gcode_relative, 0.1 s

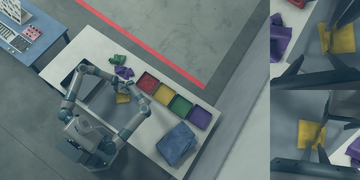R 647 3 852, -9 11 -99, 78 62 -1, 25. L 645 134 827, 7 -1 -100, -78 -62 -5, 100. Base. Camera 41 -405 2976, 31 16 -94, 57 -82 5

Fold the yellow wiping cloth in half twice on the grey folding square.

T1 G91 G1 X2.6 Y1.3 Z-1.6 A-0.5 B-0.3 C0.0 S25.3
